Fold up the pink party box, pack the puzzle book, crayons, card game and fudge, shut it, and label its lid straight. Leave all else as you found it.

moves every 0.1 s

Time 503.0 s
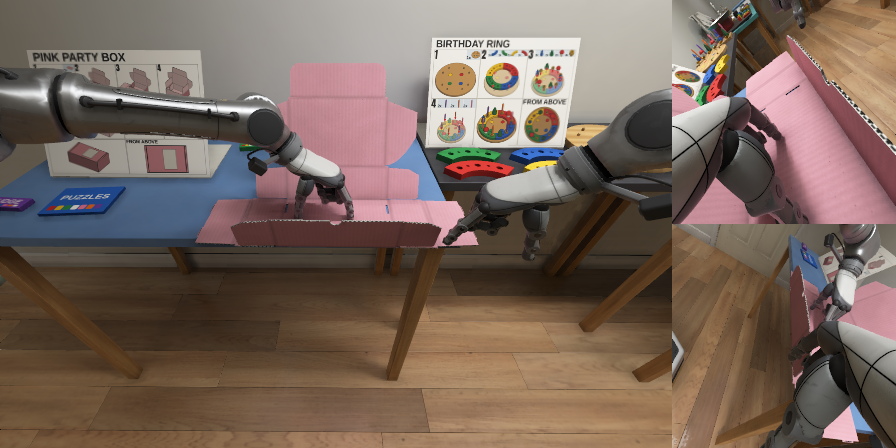C541 R563587332500600501406500534073t509490633i516612634m507547580r489543571e647527267 L495599370500600500400500493065t510504634i516393635m507453579r489457569e399528324 E500541

R492513504510500496500
R491515505512500496500
R491515504512500496500
R493515506510500496500
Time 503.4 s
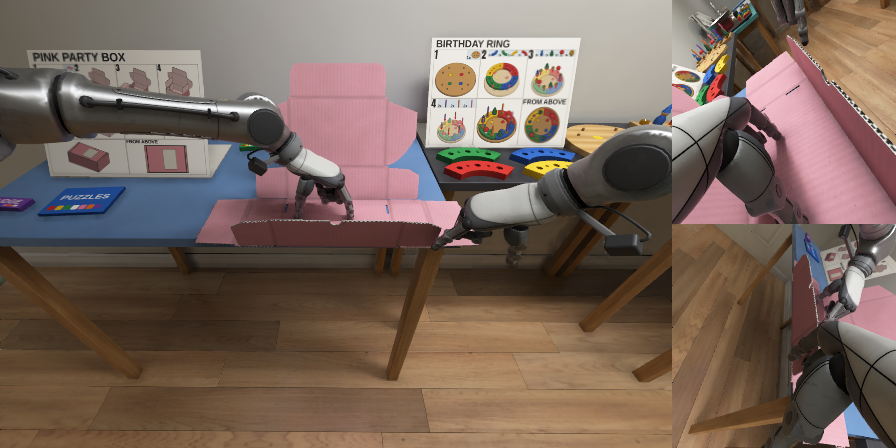C541 R560594335506598518406500534073t509490633i516612634m507547580r489543571e647527269 L495599370500600500400500493065t510504634i516393635m507453579r489457569e399528324 E500541

R496514509508500497500
R500508511
R502502513 Lt500499500
R502498516499500500500
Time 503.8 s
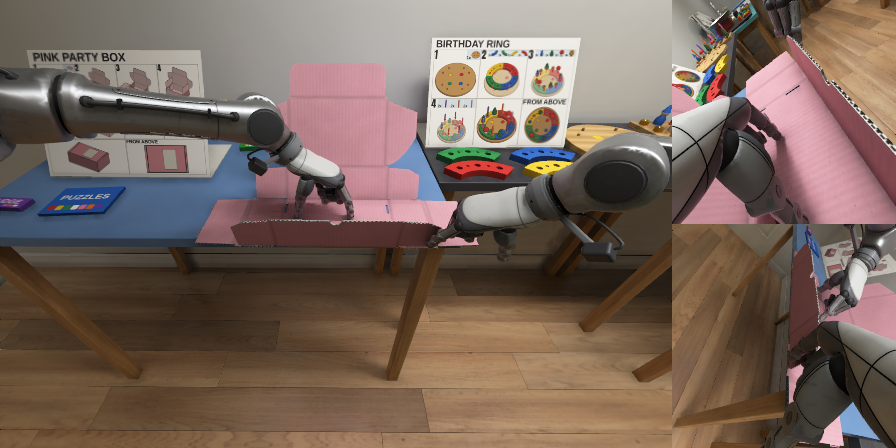C541 R560597341508597522406500534073t509490633i516612634m507547580r489543571e646529272 L495599370500600500400500493065t510504634i516393635m507453579r489457569e399528324 E500541

R501497518498500501500
R498497518498500502500
R496498518498500503500
R494499518498501504500
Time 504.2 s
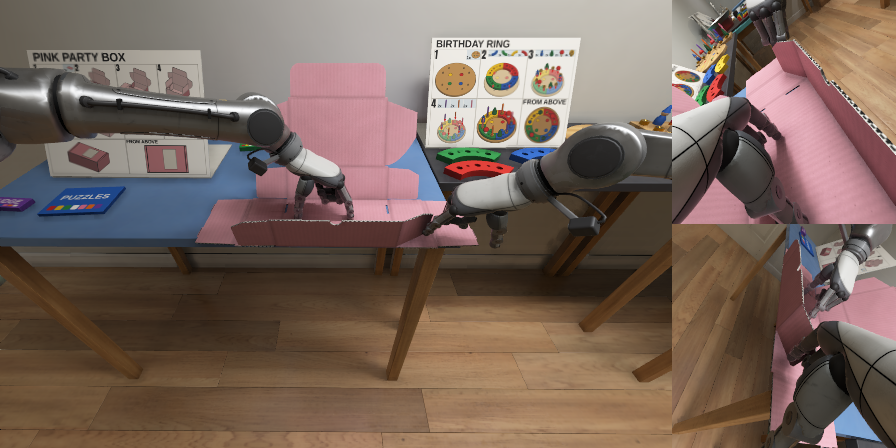C541 R559596349505598518406498534073t509490633i517611634m507547580r489543571e644531278 L495599370500600500400500493065t510504634i516393635m507453579r489457569e399528324 E500541

R493499518498501504500 Lt500500499
R490500516498500504500 Lr500500501
R488500514498500504500
R486500513498500505500i499502499
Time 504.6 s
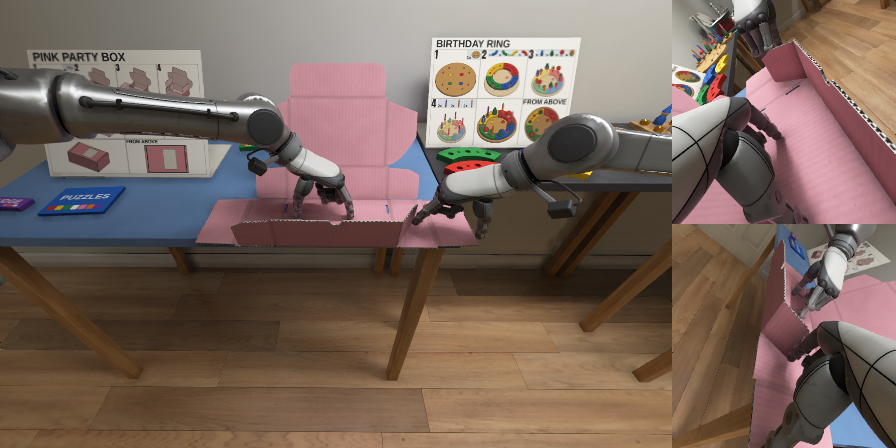C541 R555596355498599515406493534073t509490633i516611634m507547580r489543571e642534284 L495599370501600500400501493066t510505633i516393635m507453579r489457570e399528323 E500541

R485499511497500505500 Lt500499501i500501501
R484499509495500504500i500501499
R483499507495499504500i500499500
R482499504495499503500
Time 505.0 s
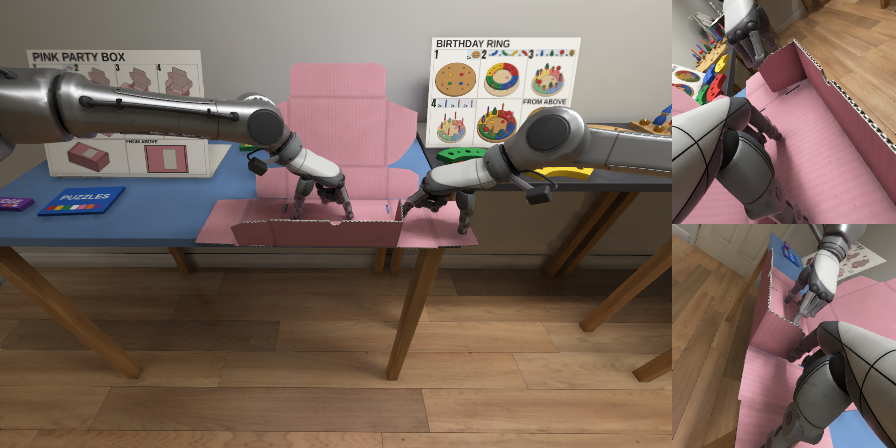C541 R548596359492599507406490533072t509490633i516610634m507547580r489543571e639537291 L495599370500600500400500493065t510504634i516394636m507453579r489457570e399528323 E500541

R483500502495500502500i500498501 Lt500496501i501504501r500499499
R483500500495500502500i500497501 Lt500493501i501507501m500500497r500500497
R484500499496500502500i500496501 Lt500492501i501508501r500500497
R485500497497500501500i501496501 Lt500492501m500500497r500500497
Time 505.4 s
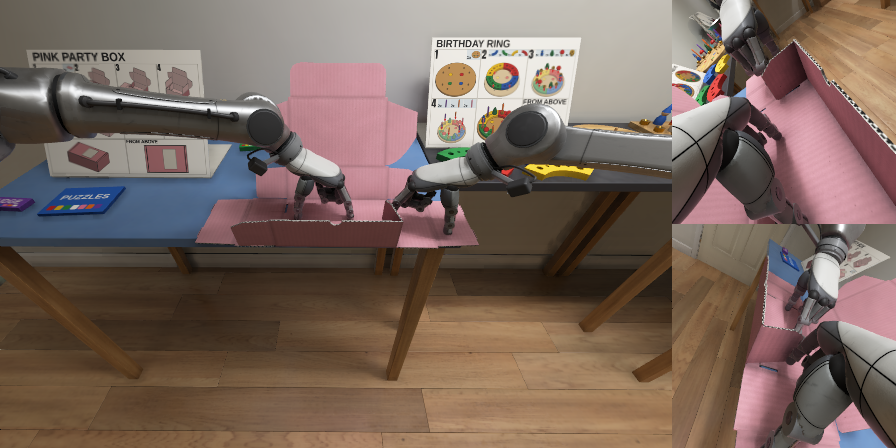C541 R541596359489599500407489534070t509490633i516605636m507547580r489543571e635539297 L495599370500600500400500493065t510504634i516393635m507453576r489457567e399528323 E500541

R486501496i501497501 Lt500493501i500507502m500500497r500500497
R488501495499500500500i501498501 Lt500495501i500505502m500500497r500500497
R490501495 Lt500496501i500504501r500499498
R492501495i501499500 Lt500496501r500499500
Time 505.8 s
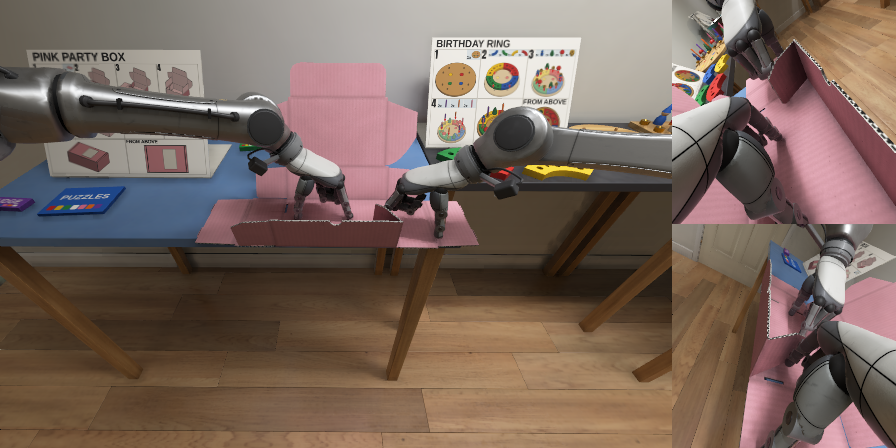C541 R536597357489599499407490534068t509490633i517602637m507547580r489543571e633538299 L495599369500600500400500493065t510504634i516395636m507453573r489456564e399527323 E500541

R494500496 Lt500492501i501507501
Ri501501500 Lt500485502i501512502m500500499r500499499
R498500499 Lt500480502i501517502m500499498r500499498
Ri500501500 Lt500480502m500500497r500499497
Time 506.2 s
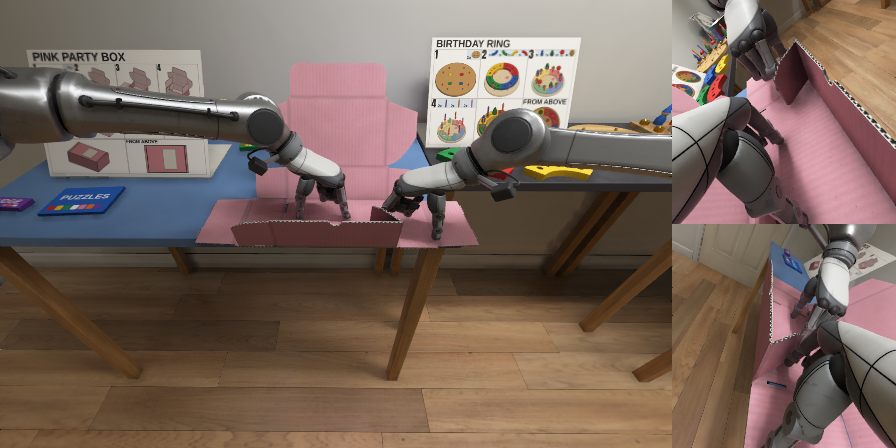C541 R535597356489599499407490534068t509490633i517602637m507547580r489543571e633538300 L496599370501600501400501493056t510500635i516404638m507452571r489455563e399528323 E500541

Ri500501500 Lt500483501i501512501m500500497
Lt500487501i501507500m500499497r500499498
Ri500502499 L497509498t500488501i501506500
L498508498t499490501i500505500
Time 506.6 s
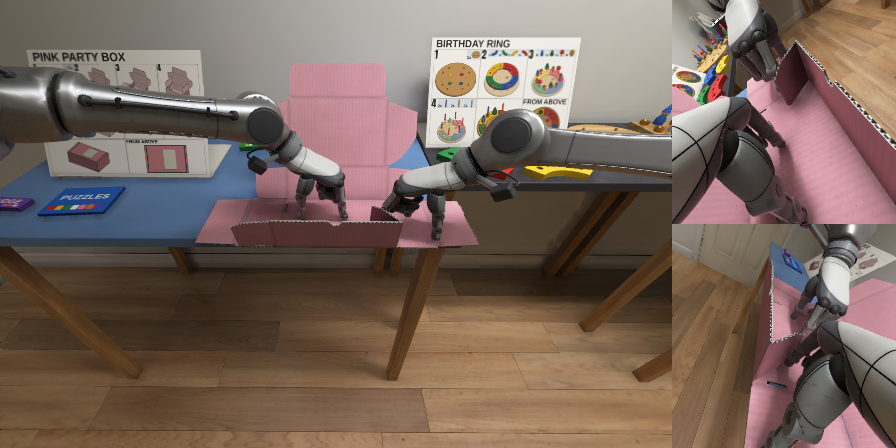C541 R535597356489599499407490534068t509490633i517602636m507547580r489543571e633538300 L495599370501600501400501493052t511497635i516407638m507451568r489454561e399527323 E500541

Ri500503499 Lt499491501i500504500
Lt499491500
Ri500501500 Lt499490500i501504500
Lt499489500i501505500
Ri500499500 Lt499490501i501504500
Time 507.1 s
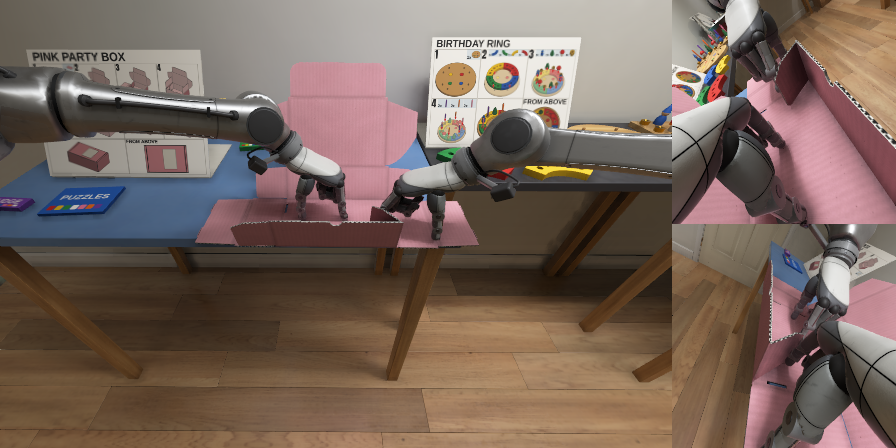C541 R535597356489599499407490534069t509490633i517604636m507547580r489543571e633538300 L496599370501600501400501493051t511496635i516407638m507451568r489454561e399527323 E500541

Lt499492501i501502500
Lt499493500i501501499
Ri500499501 Lt499494500
Ri500498501 Lt499492500i501503500
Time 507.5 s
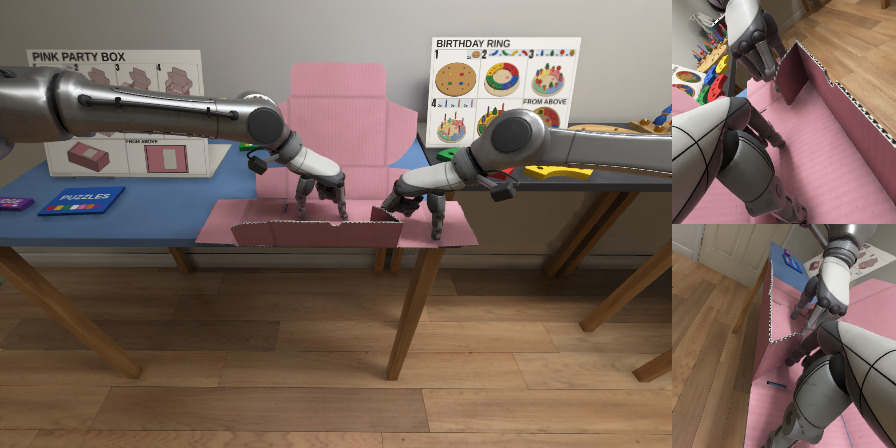C541 R535597356489599499407490534068t509490633i516602637m507547580r489543571e633538300 L496599370501600501400501493051t511496635i516407638m507451568r489454561e399527323 E500541

Lt499493500i501502499
Ri500499500 Lt499495500i501500499
Ri500501500 Lt499496500i500498499
Lt499498500i500497499
Ri501502499 Lt499499500i500495499
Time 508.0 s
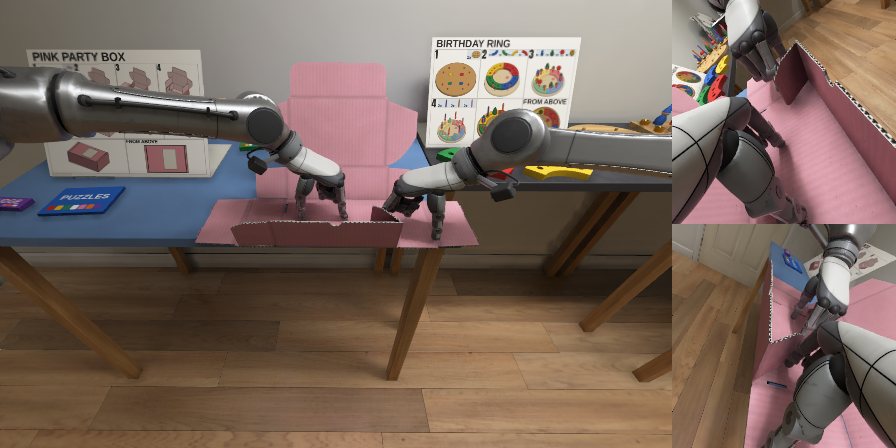C541 R535597356489599499407490534068t509490633i516601637m507547580r489543571e633538300 L496599370501600501400501493051t511496635i516407638m507451568r489454561e399527323 E500541

Ri501503499 Lt499501500i501493499m500500501
Lt499503500i501492499m500501502r500501501
Li501492498m500501503r500501502
Lt499504499i500493498m500501503r500501503
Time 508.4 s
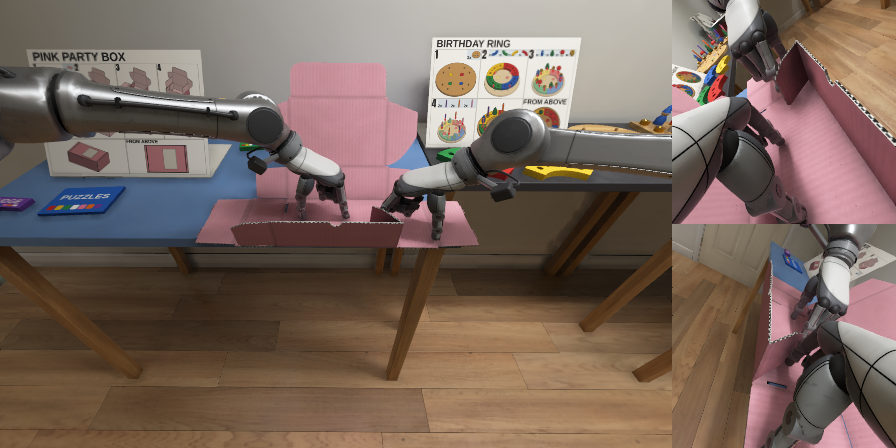C541 R535597356489599499407490534069t509490633i517603636m507547580r489543571e633538300 L496599370500600501400500493052t511496635i516403638m507452570r489454562e399527323 E500541

Lt499501500i500498499
Lt499499500i500499499m500500499r499500500
L497508499t499499500i500498499m500499498r500499498
Lt499499500i500498499m500499498r500499498
Ri500500501 Lt499499500i500499499m500499498r500499498
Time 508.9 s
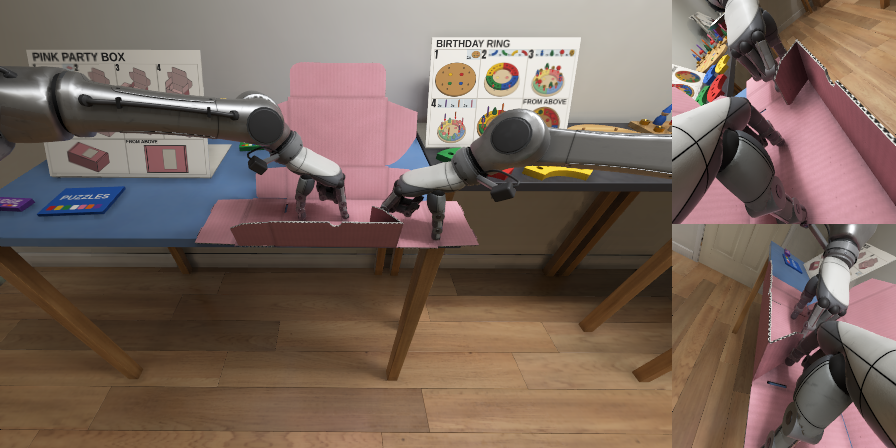C541 R535597356489599499407490534069t509490633i517603636m507547580r489543571e633538300 L495599370500600500400500493053t511497635i516404638m507452570r489454562e399527323 E500541

hold
Ri500499500 Lt499500500i500498499
R501499502500499500500i500500499 Lt499500500i500497499
R505499505500499501500i500502499 Lt499500500m500501501
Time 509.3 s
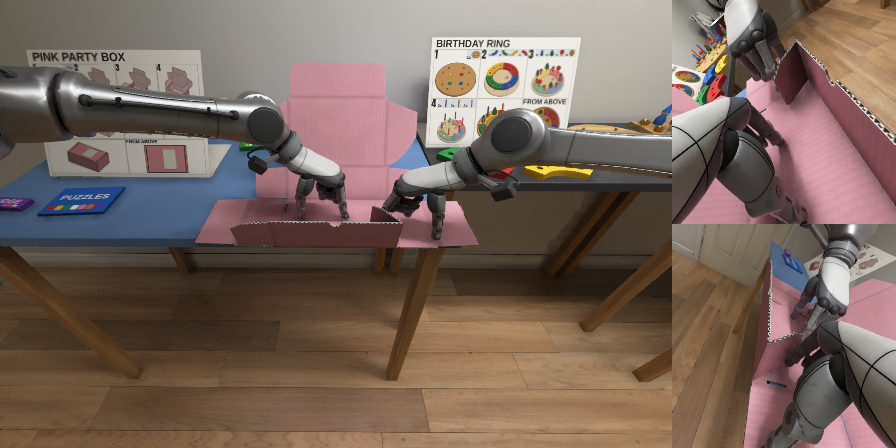C541 R536597356489599499406490534068t509490633i517602637m507547580r489543571e633538300 L496599370500600500400500493053t511497635i516404638m507451568r489453561e399527323 E500541

R509499506i500503499 Lt499500500r500501501
R513498506501500500500
R516498505503500498500
R518499502505500498500i500503500
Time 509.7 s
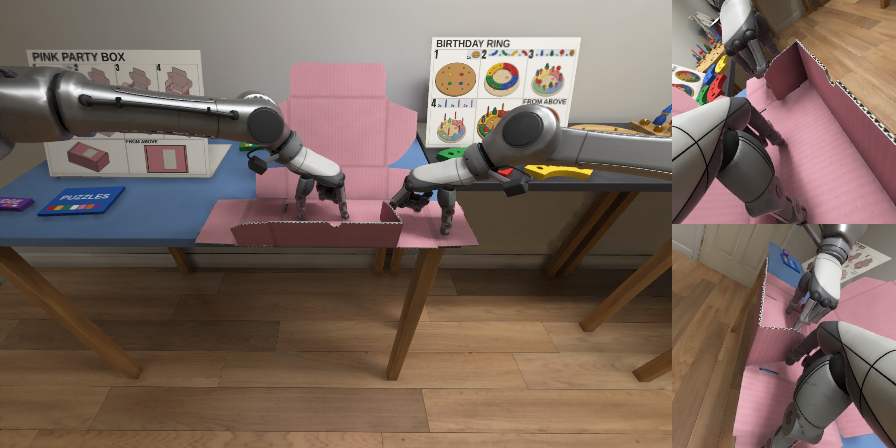C541 R541596359489599501406489533070t509490633i517605636m507547580r489543571e635539297 L495599370500600500400500493052t511496635i516404638m507452569r489454562e399527323 E500541

R518499499506501498500i500506499
R518499496507501497500i500506499
R518500494506501496500
R517500491505501496500
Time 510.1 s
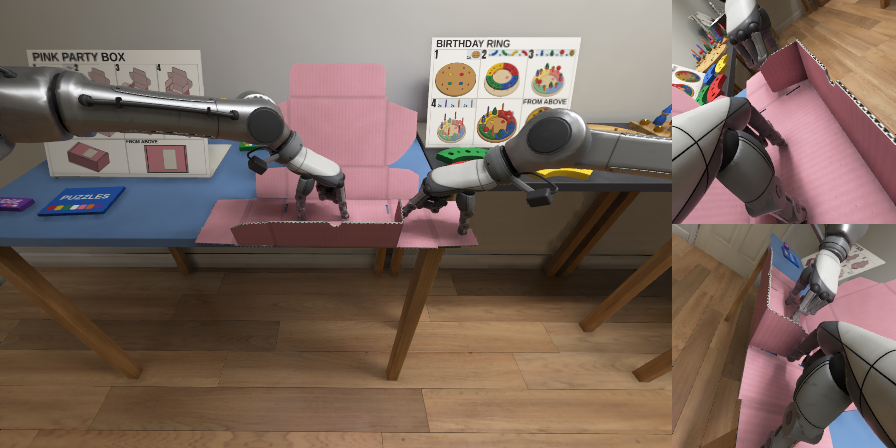C541 R550596358493599511406490533073t509490633i516612634m507547580r489543571e640537290 L495599370500600500400500493052t511496635i516404638m507452569r489454562e399527323 E500541

R514499490504500495500
R512499490504500495500
R507500493
hold
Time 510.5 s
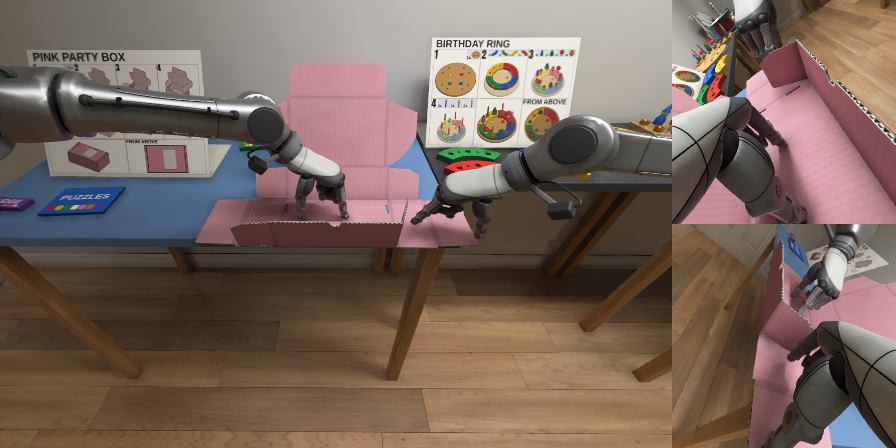C541 R556596355498599516406493533073t509490633i516612634m507547580r489543571e642535284 L495599370500600500400500493052t511496635i516404638m507452569r489454562e399527324 E500541

R499500500500500499500
hold
hold
hold
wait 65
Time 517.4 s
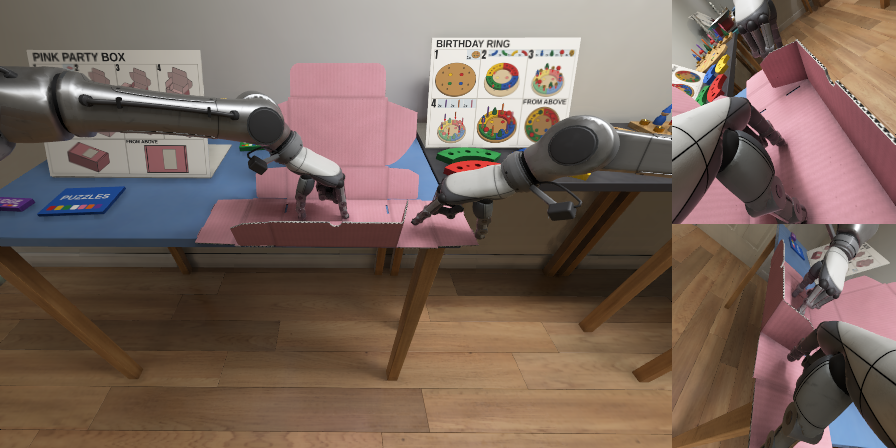C541 R556596355499599516406494533073t509490633i516612634m507547580r489543571e642534284 L495599370500600500400500493052t511496635i516404638m507452569r489454562e399527323 E500541

R505498507496500500500
R511497514491501501500
R514498518489502501500
R515499519490502500500
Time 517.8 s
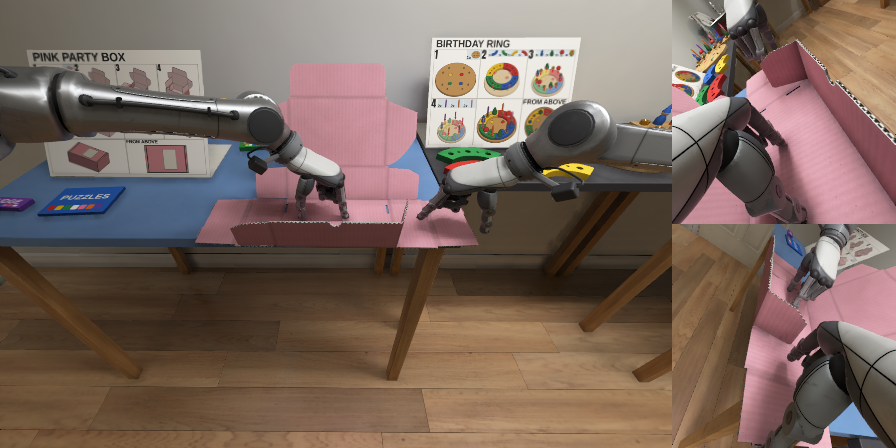C541 R560596359498600505406496535073t509490633i516612634m507547580r489543571e641536287 L495599370500600500400500493052t511496635i516404638m507452569r489454562e399527323 E500541

R513499522489501500500e489503519
R511499524489501501500
R509499526489502502500
R506500527489502504500
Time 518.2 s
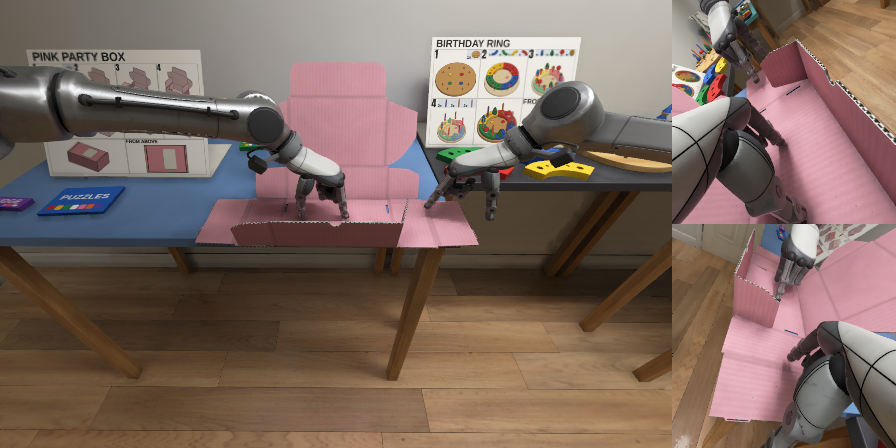C541 R565595369495599489407500537073t509490633i516612634m507547580r489543571e636538296 L495599370500600500400500493053t511496635i516404638m507452569r489454562e399527323 E500541

R505500529489502504500
R505501530489502504500
R504501529489502504500
R503502528489501504500
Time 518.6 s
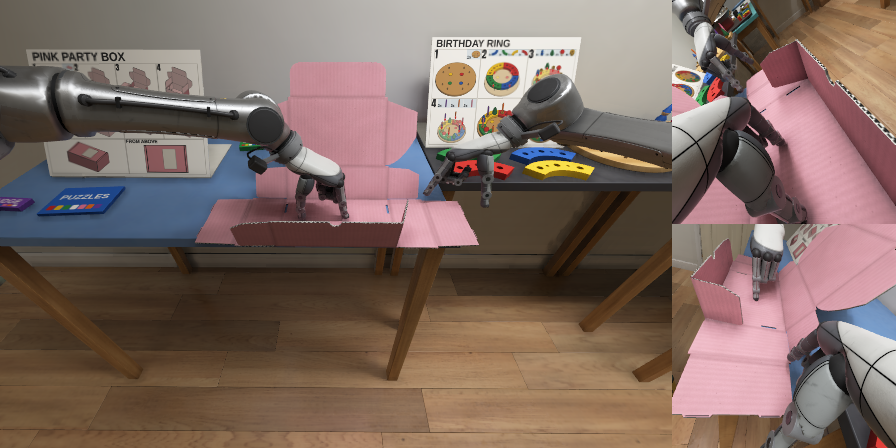C541 R568595381487595472408500540073t509490633i516612634m507547580r489543571e626544308 L495599369500600500400500493053t511496635i516404638m507452569r489454562e399527323 E500541

R501503528490501503500
R497504527492501503500
R491503520494500502500
R486503511497500501500
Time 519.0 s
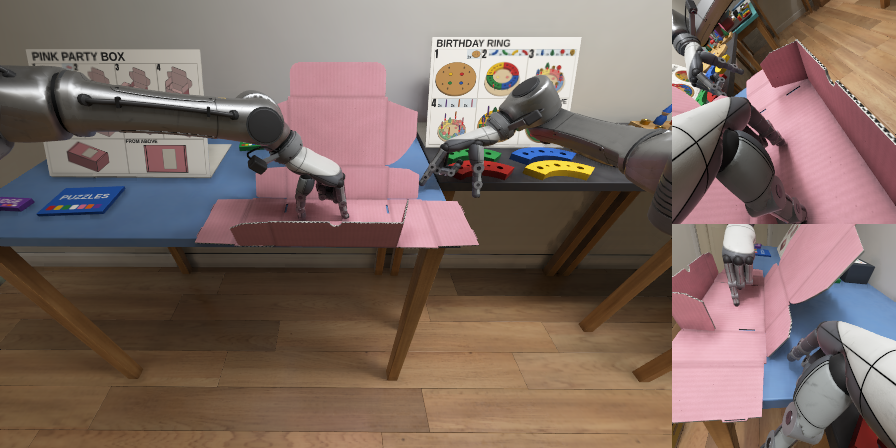C541 R567597391482589459409499540073t509490633i516612634m507547580r489543571e612551320 L495599369500600500400500493053t511496635i516404638m507452569r489454562e399527323 E500541

R482502503499500500500
R482501499
R487500498
hold
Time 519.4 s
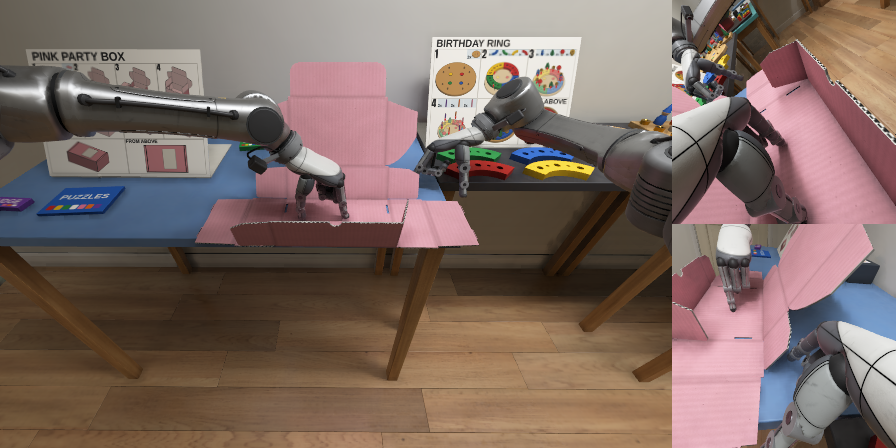C541 R560597392481589458408500540073t509490633i516612634m507547580r489543571e609552322 L496599369500600500400500493053t511496635i516403638m507452569r489454562e399527323 E500541

hold
hold
hold
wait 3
R501497492
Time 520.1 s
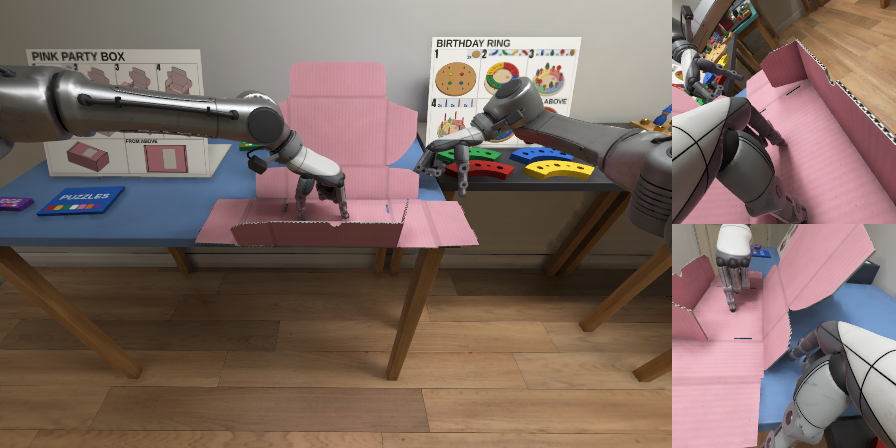C541 R560597391481589458408500540073t509490633i516612634m507547580r489543571e609552322 L496599369500600500400500493053t511496635i516403638m507452569r489454562e399527323 E500541

R503495485501500499500
R503494481504500498500
R500494479506500497500
R497495478508500498500
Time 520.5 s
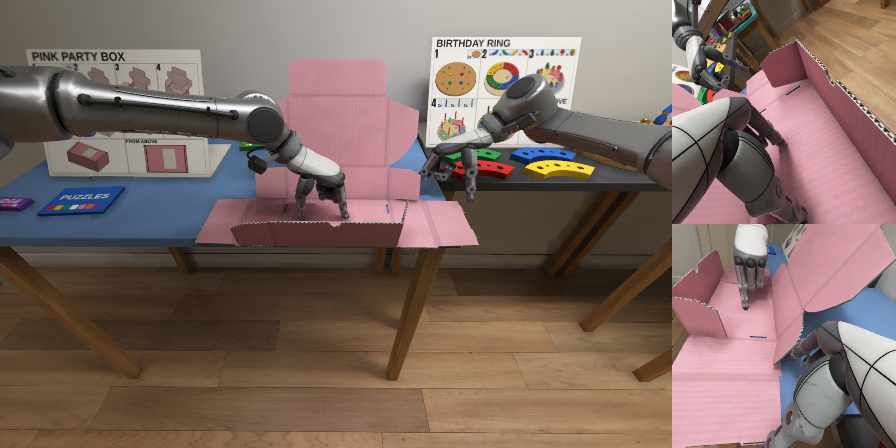C541 R561595384485592465409500540073t509490633i516612634m507547580r489543571e619547315 L495599369500600500400500493053t511496635i516403638m507452569r489454562e399527323 E500541

R494496479509500499500i500501500
R492497480509500499500
R490497481509500500500
R488496483510500500500 Lt499499500i500498499m500499499r500499499
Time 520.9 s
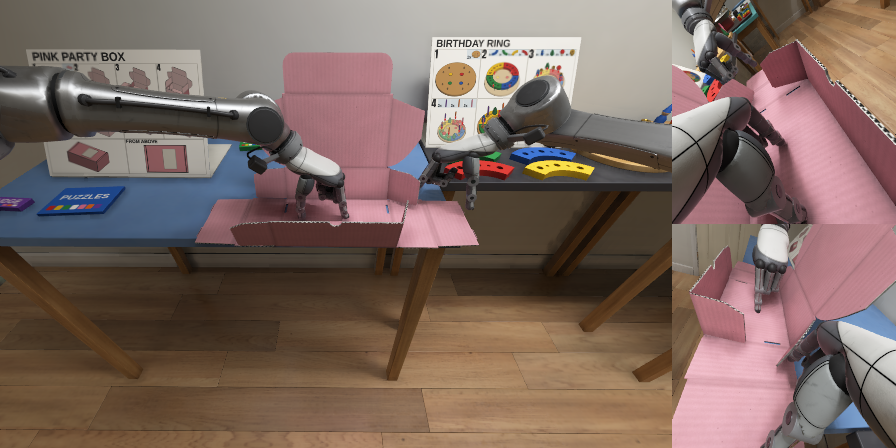C541 R558594376486597479409496540073t509490633i516611635m507547580r489543571e628543306 L495599369500600500400500493053t511496635i516403638m507452569r489454562e399527323 E500541

R486495484511501499500
R485495486512501498500
R484495489512500499500i501503499
R482495491511500498500
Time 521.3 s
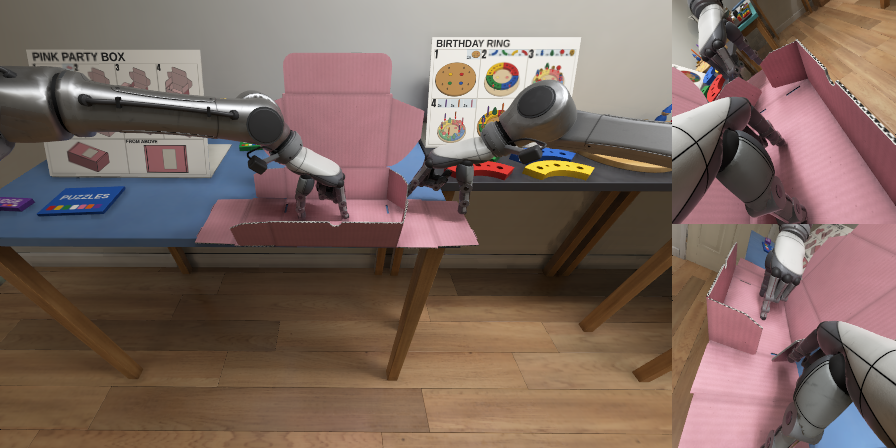C541 R551593372489599496409491540072t509490633i516610635m507547580r489543571e633540299 L495599370500600500400500493053t511497635i516404638m507451568r489453561e399527323 E500541

R481496494510501497500 Lt499500500
R481498496507500498500i501504499
R481499498504500499500i501505498
R482500500503500499500
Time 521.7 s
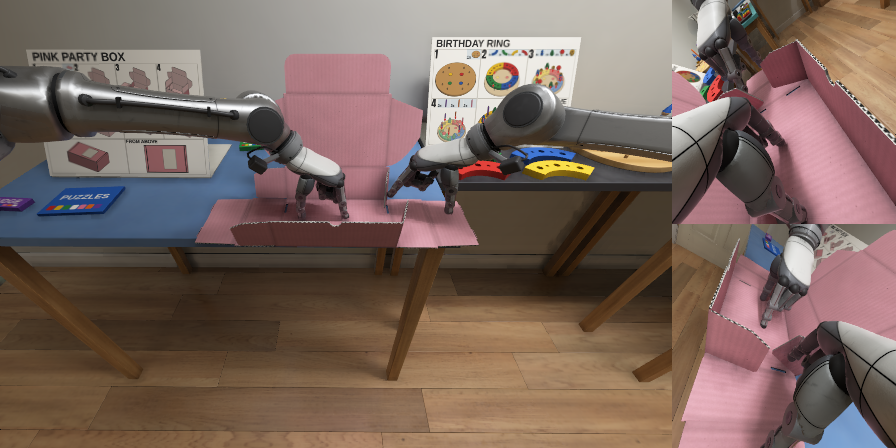C541 R544592371492599506409490540073t509490633i516612634m507547580r489543571e632536300 L495599370500600500400500493053t511497635i516404638m507451568r489453561e399527323 E500541

R483500501502500499500 Lt499499500i500498499
R484501502502500499500 Lt499499500i500499499
R485502503502500499500 Lt499498500
R487502505502500499500 Lt499498500
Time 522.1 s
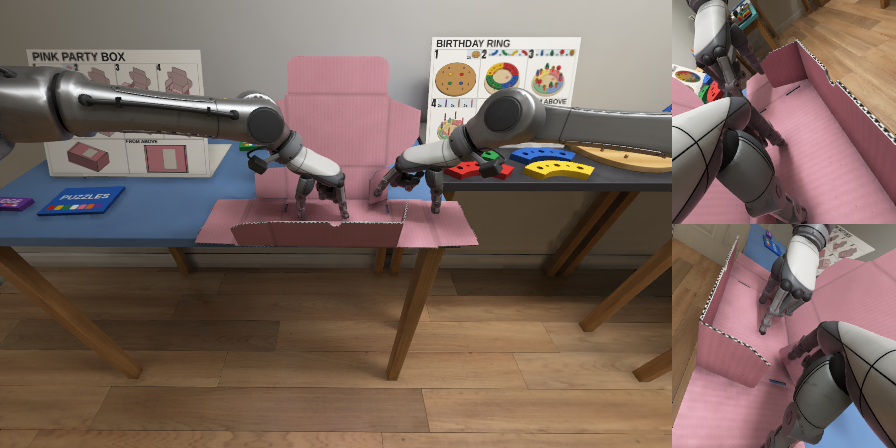C541 R538593372493599509409490540074t509490633i517614633m507547580r489543571e629535304 L495599370500600500400500493053t511497635i516404638m507451568r489453561e399527323 E500541

R488502507502500500500i500501500 Lt499499500
R490503506
R492503505i500499500
Ri500499500 Lt499500500i500497499
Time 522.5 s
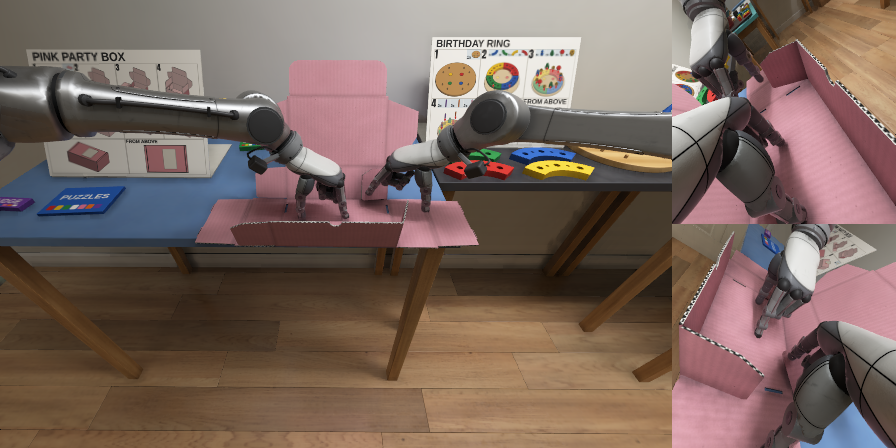C541 R534594375493599510409490540073t509490633i517613634m507547580r489543571e626536307 L496599370500600500400500493053t511497635i516404638m507451568r489453561e399527323 E500541

Ri500499500 Lt499500500
Ri500498500 Lt499500500m500501501
R499500500i500496501 Lt499500500r500501501
Ri500495501
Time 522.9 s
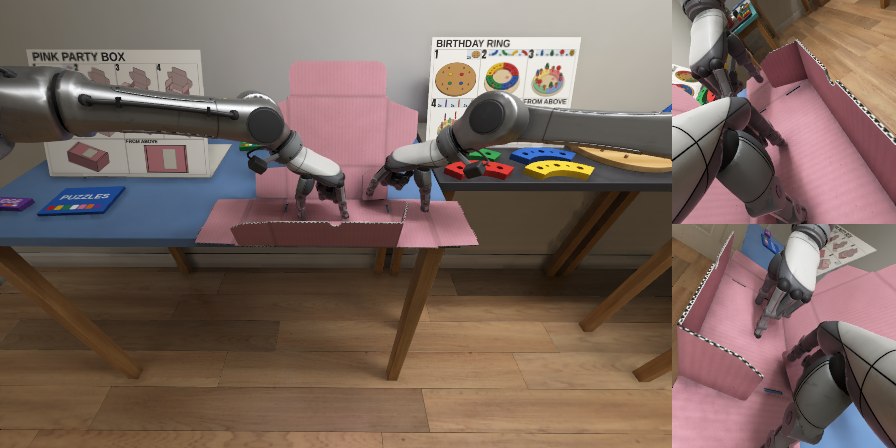C541 R534594375493599510409490540072t509490633i517610634m507547580r489543571e626536307 L495599370500600500400500493053t511497635i516404638m507452569r489454561e399527323 E500541

Ri500495502
Ri500495502
Ri500495501
hold
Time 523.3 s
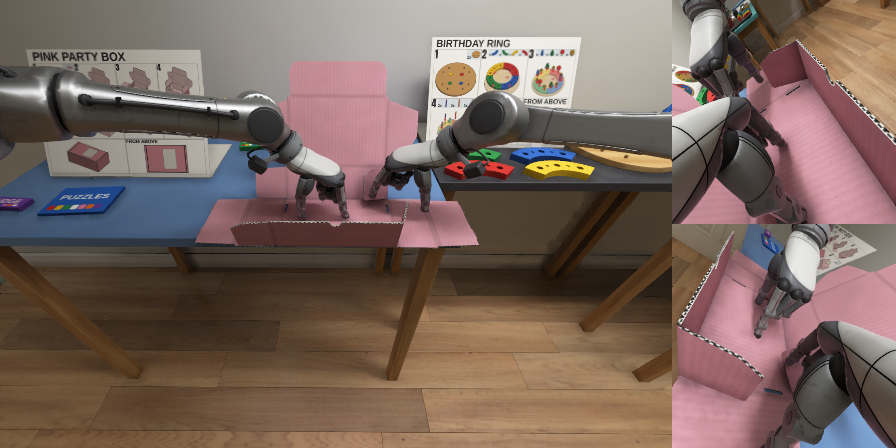C541 R534594375493599510409490540068t509490633i517602636m507547580r489543571e625536307 L496599370500600500400500493053t511497635i516404638m507452569r489454562e399527323 E500541

Ri499498500
hold
Ri499499501
hold
